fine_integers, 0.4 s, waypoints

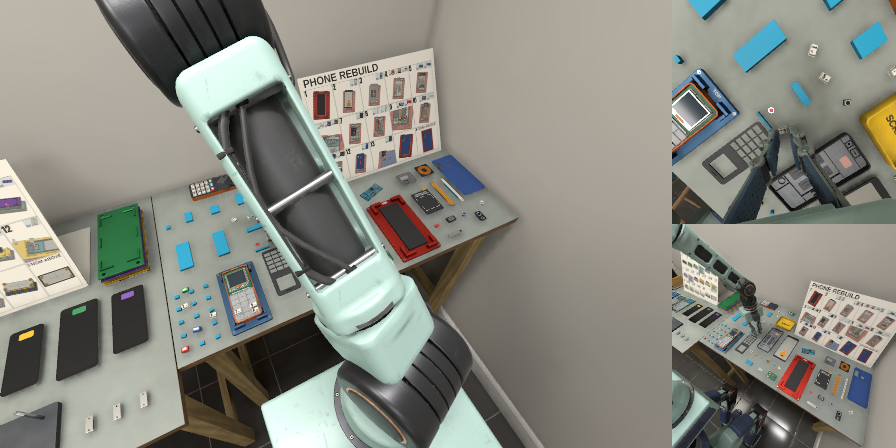R 473 34 27, 0 0 -100, 92 -38 0, 19. Base. Camera -12 101 660, 55 -28 -78, -45 -89 0
47327,3356,2668,-26088,-17437,24,1865,0,0,0

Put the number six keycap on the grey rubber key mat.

47386,3328,2454,-26087,-17447,18,1867,-10,8,0
